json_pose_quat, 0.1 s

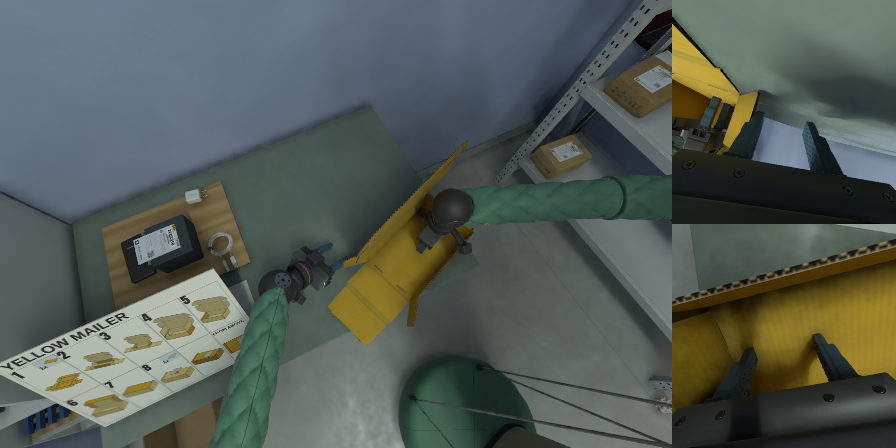R 596 -186 815, 0 0 -100, -7 100 0, 70. L 740 43 833, 0 -85 -53, 99 7 -11, 49. Base. Camera 528 197 1655, 31 -24 -92, -66 -75 -3
{"right": {"position": [0.596, -0.186, 0.815], "rotation": [0.002, 0.035, -0.999, 0.000], "gripper": 0.070}, "left": {"position": [0.740, 0.043, 0.833], "rotation": [0.321, 0.576, 0.657, -0.365], "gripper": 0.049}, "base": [0.000, 0.000, 0.000]}

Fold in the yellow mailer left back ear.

{"right": {"position": [0.596, -0.186, 0.805], "rotation": [0.001, 0.035, -0.999, 0.000]}, "left": {"position": [0.723, 0.043, 0.834], "rotation": [0.372, 0.548, 0.630, -0.406], "gripper": 0.058}}
